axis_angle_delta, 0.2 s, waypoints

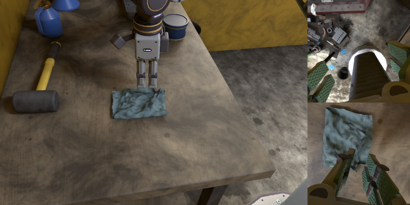R 155 -696 967, -4 -1 -100, -82 -57 3, 27. L 508 -19 1051, 0 0 -100, 0 -100 0, 112. Camera 596 -398 1415, -60 -37 -72, -56 83 4

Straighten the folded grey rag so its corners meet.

right position: 0.4 0.1 -2.3; rotation: -0.51 0.55 -0.66 5.2
left position: 0.0 0.1 0.0; rotation: -0.88 -0.46 0.09 0.1
